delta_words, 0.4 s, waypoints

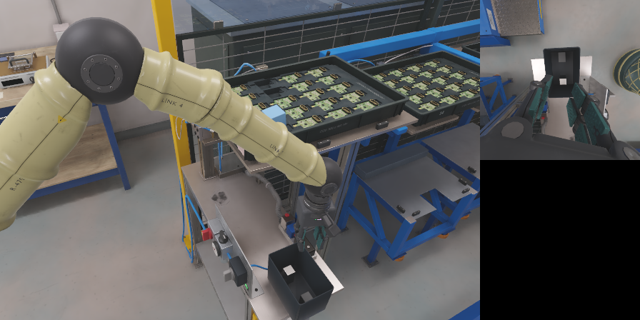R 184 717 528, 2 100 3, -99 3 -10, 39. Camera 1007, 0 64 76, 100 0 0

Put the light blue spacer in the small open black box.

R left 13 up 159 away 43 tipaway 3 cw 25 open 44
